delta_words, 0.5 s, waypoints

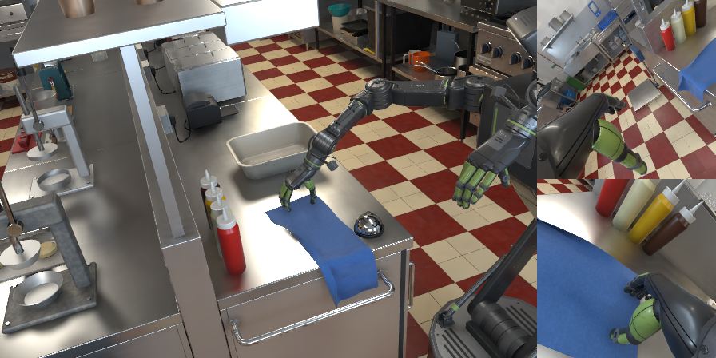R -6 920 1329, -2 100 0, -95 -2 -30, 71, tips 16 3 124, 21 89 126, 4 89 125, -13 90 121, -27 90 109. L 380 606 858, 0 100 0, 95 0 31, 96, tips 15 12 123, 21 -106 124, 4 -106 125, -13 -107 122, -28 -104 102. Camera 1836, -6 52 85, 99 12 0

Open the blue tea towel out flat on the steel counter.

R left 19 down 2 away 63 tipaway 0 close 1t498501500i500500500m500500500r500500500l500501500 L right 0 tipaway 0
